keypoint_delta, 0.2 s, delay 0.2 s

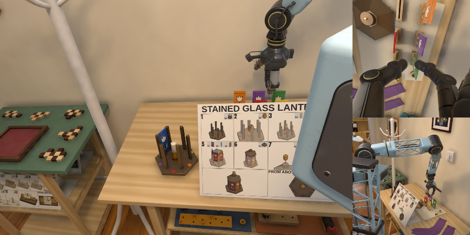R 312 513 835, 1 100 10, 8 -10 99, 14, tips 0 -20 176, 30 125 157, 0 17 178, -30 124 158. Camera 680, -8 60 80, 99 13 0

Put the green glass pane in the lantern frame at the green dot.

R549510519498501496508500503t500500500i500500500m500500500r500501499
